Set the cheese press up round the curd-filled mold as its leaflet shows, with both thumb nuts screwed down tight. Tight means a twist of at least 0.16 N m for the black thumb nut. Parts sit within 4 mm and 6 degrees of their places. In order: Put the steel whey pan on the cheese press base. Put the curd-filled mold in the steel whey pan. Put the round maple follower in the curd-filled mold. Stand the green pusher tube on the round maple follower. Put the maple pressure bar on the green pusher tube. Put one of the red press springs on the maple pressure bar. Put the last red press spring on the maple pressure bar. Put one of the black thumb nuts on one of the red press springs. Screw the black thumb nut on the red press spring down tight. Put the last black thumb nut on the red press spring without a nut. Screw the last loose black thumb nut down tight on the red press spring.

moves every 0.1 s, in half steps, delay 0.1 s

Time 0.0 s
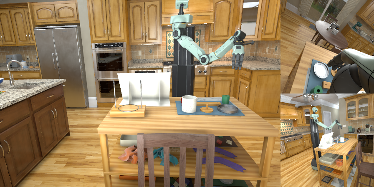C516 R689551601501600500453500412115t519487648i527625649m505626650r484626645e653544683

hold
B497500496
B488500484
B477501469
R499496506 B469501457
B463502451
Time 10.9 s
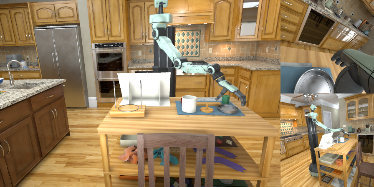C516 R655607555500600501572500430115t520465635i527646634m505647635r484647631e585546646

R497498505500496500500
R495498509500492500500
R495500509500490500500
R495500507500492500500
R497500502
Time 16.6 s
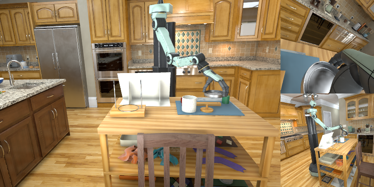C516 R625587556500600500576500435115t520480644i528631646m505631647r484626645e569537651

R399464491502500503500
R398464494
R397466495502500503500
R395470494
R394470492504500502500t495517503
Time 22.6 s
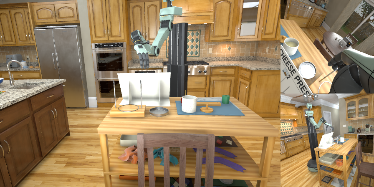C516 R504543602501600500524500403115t519485646i527628648m505628649r484629644e530521695

B464502459
R500502497501500502500 B471501466
R499502496 B478501475
B486501484
R501502494 B494501493
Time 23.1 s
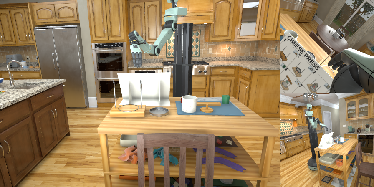C516 R495543625500600500511500401115t519485646i527628648m505628649r484629644e533521715

R499502496
hold
hold
hold
hold
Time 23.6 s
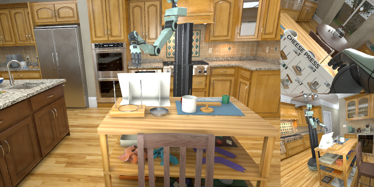C516 R494543625500600501511501401115t519485646i527628648m505628649r484629644e533521716

hold
hold
hold
B501500499
B506500494
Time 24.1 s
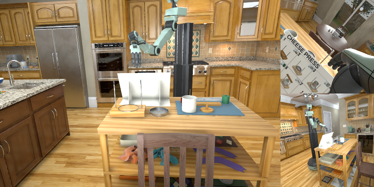C516 R494543625500600501511501401115t519485646i527628648m505628649r484629644e533521716

B513500485
B521499475
R492504499 B528499465
R490504500 B534499459
R493502501 B540498452
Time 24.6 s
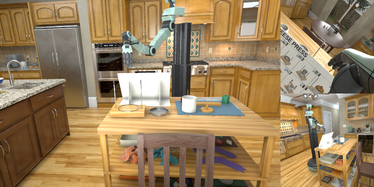C516 R473543628500600501503501400115t519485646i527628648m505628649r484629644e521521716

B546497445
R497498502 B550497442
B554496440
B557496436
R497502502 B559496435
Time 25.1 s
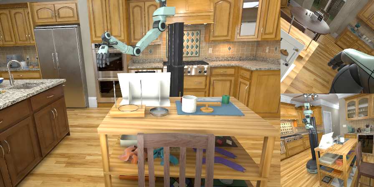C516 R417543647500600501482501402115t519485646i527628648m505628649r484629644e485521722

B559495434
B560495434
R501498504 B559496437
B557496440
B555496441
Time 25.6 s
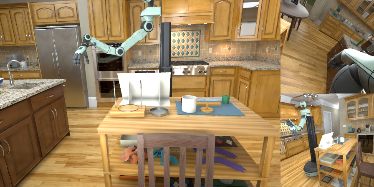C516 R357543684501600500458501409115t519485646i527628648m505628649r484629644e442521739

B551496445
B546497451
B542497458
R506496498 B536498463
B529498469
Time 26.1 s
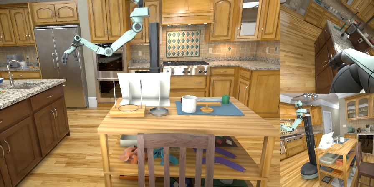C516 R317543723501600500440501420115t519485646i527628648m505628649r484629644e410521762

R505498496 B522498477
B516499485
R506496495 B508499493
R503498495
hold
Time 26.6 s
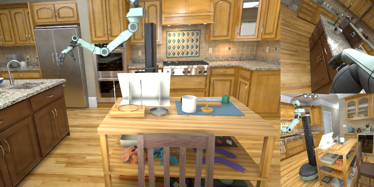C516 R306543737501600500436500423115t519485646i527628648m505628649r484629644e399521772

hold
hold
hold
hold
hold
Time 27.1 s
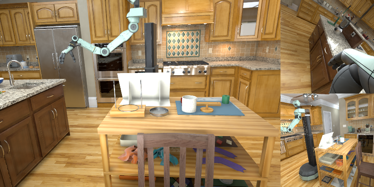C516 R306543737501600500435500424115t519485646i527628648m505628649r484629644e399521772

hold
B500500500
B502500502
B505500505
B508500510
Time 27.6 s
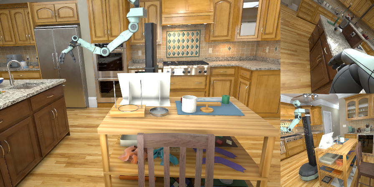C516 R306543737501600500435500424115t519485646i527628648m505628649r484629644e399521772

B511500515
B515500519
B518500523
R499502498 B521501527
B524501531
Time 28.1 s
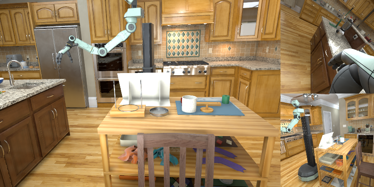C516 R301543729501600500440500420115t519485646i527628648m505628649r484629644e392521769

B528501534
R499500498 B531502537
B534502541
B536502543
B539502545
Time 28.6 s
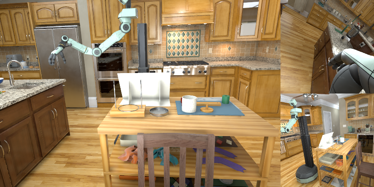C516 R292543707501600500450500413115t519485646i527628648m505628649r484629644e378521759

B542503548
B545503551
B547503551
B549504553
B551504555
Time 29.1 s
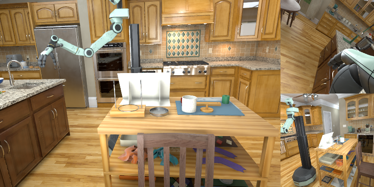C516 R284543674501600500467500406115t519485646i527628648m505628649r484629644e360521741

B554504555
B556504556
B557504559
R500502497 B559504561
B560505562
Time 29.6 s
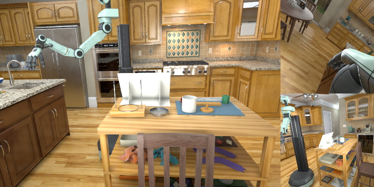C516 R282543631501600500489500401115t519485646i527628648m505628649r484629644e341521715

B562505564
B563505564
B564505565
B565505566
B565505567
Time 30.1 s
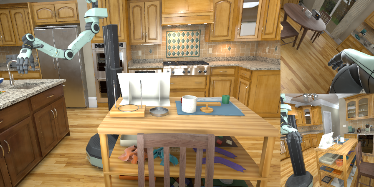C516 R292543584500600501515500401115t519485646i527628648m505628649r484629644e328521680

B566505568
B566505568
B566505568
B566505568
B567505568
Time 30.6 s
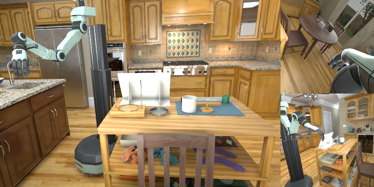C516 R316543538500600501542501409115t519485646i527628648m505628649r484629644e323521641

B567505568
R502500499 B566505566
B565504565
B564504564
B563504564
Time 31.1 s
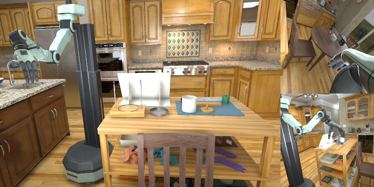C516 R350543501500600501565501424115t519485646i527628648m505628649r484629644e329521602

B562504564
B561504562
B560503560
B558503558
B557503558
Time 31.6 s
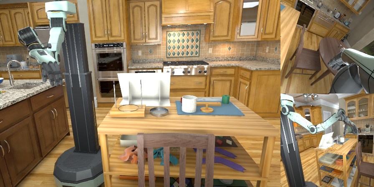C516 R389543476500600501582501442115t519485646i527628648m505628649r484629644e345521568

B555503556
B553503554
B550503552
B548502548
B546502545
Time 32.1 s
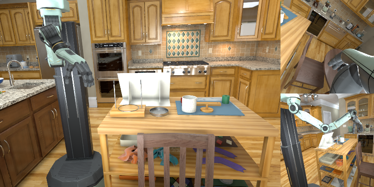C516 R429543463500600501593501462115t519485646i527628648m505628649r484629644e365521543

R498498501 B544502545
B542502543
R500500500 B539501538
B536501535
B533501534
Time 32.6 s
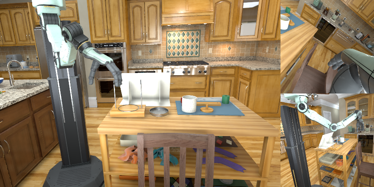C516 R460543458499600501598501478115t519485646i527628648m505628649r484629644e385521526

B530501531
B527501527
R498498501 B524500523
B521500520
B518500519
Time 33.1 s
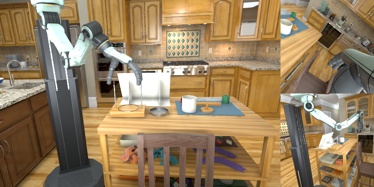C516 R481543458499600500599501489115t519485646i527628648m505628649r484629644e399521516

B515500517
R497498500 B511500513
B508500510
B505500507
hold
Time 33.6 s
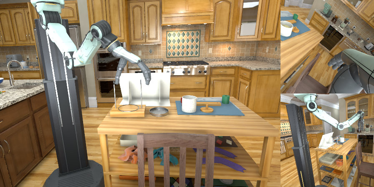C516 R490543459499600501600501494115t519485646i527628648m505628649r484629644e406521512

R498500501
hold
hold
hold
hold
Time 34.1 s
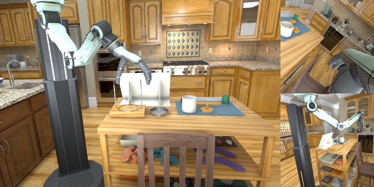C516 R490543459500600500600500495115t519485646i527628648m505628649r484629644e407521512

hold
hold
R510512525500506500500t500497499i500503499m500503499r500503499
R524526553500512500500t500494497i500506497m500506497r500506496
R534538575500516500500t500490494i500509494m500509494r500509494
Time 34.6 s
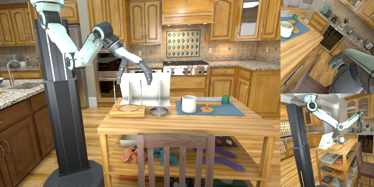C516 R492545463500600501600500492115t519483646i527629647m505630648r484630644e407523514

R538544587500518500500t502490494i500511493m500510493r500510493
R538548593500518500500t503489493i500511492m500511492r500511492
R538548593500520500500t499490494i500509492m500510492r500509493
R538546590500520500500t498493496i500506495m500506495r500506495
R540544589500520500500
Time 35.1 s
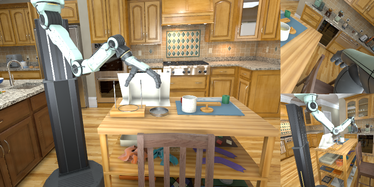C516 R502557487500600501596501474115t520467636i527644636m505645636r484645632e407535532

R540544589500518500500
R538546590500518500500
R537546588500520500500
R537546588500520500500
R540548589499518498500
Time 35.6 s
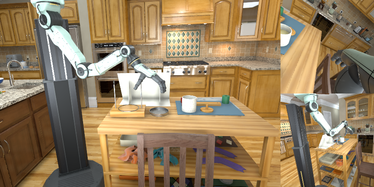C516 R513570511500600501590501456115t519465635i527647635m505647635r484647631e408542548

R541550590499518498500
R537552588500518500500
R534554588500518500500
R532556585500518500500
R529558584499518498500
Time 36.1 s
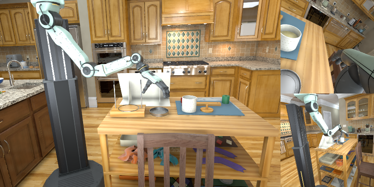C516 R523584536500600501580501440115t519465635i527647635m505647635r484647631e411542562

R529562584499518498500
R526566581500516500500
R523568561500512500500
R517566538500508497500
R508554519500504497500
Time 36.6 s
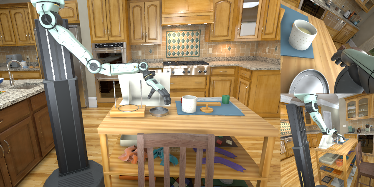C516 R530603556499600500570501429115t519465635i527647635m505647635r484647631e418537572

R501536507502502499500
R498516501
hold
hold
hold
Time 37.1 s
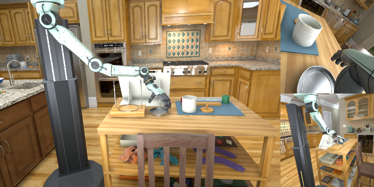C516 R531609558500600501569501428115t519465635i527647635m505647635r484647631e421535574

R502528499
R503554498t500502501i500497502m500498502r500499501
R502550499t500506503i500494505m500495505r500495504
R501530502t500510505i500491507m500492507r500492507
R498516501t500511506i500489507m500490507r500490508
